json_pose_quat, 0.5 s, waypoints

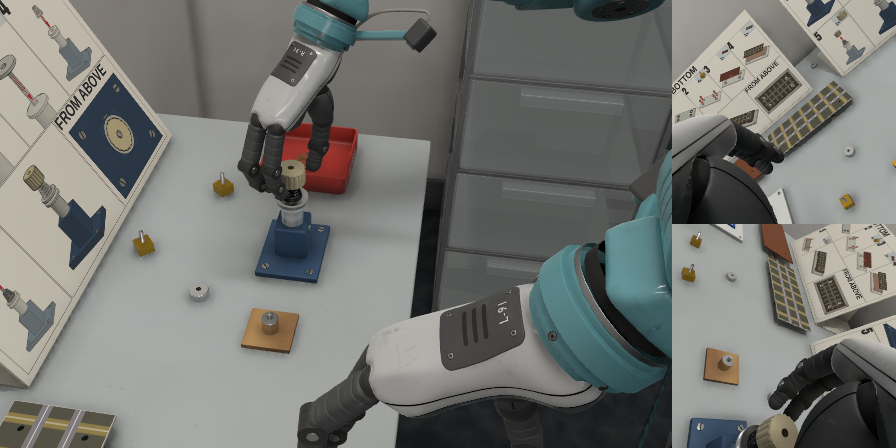R 507 -256 118, -1 -2 -100, 65 76 -2, 39, tips 15 20 124, 24 74 125, 6 74 125. L 387 135 228, 0 0 -100, -100 0 0, 96, tips 15 12 123, 21 -106 124, 4 -106 125. Base. Camera 427 378 614, 4 -75 -66, -100 -7 1
{"right": {"position": [0.507, -0.256, 0.118], "rotation": [0.000, -0.349, -0.937, 0.009], "gripper": 0.039, "thumb": [0.015, 0.020, 0.124], "index": [0.024, 0.074, 0.125], "middle": [0.006, 0.074, 0.125]}, "left": {"position": [0.387, 0.135, 0.228], "rotation": [0.000, -0.707, 0.707, 0.000], "gripper": 0.096, "thumb": [0.015, 0.012, 0.123], "index": [0.021, -0.106, 0.124], "middle": [0.004, -0.106, 0.125]}, "base": [0.000, 0.000, 0.000]}

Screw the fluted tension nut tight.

{"right": {"position": [0.510, -0.256, 0.119], "rotation": [0.000, 0.202, -0.979, 0.002], "middle": [0.006, 0.075, 0.125]}}
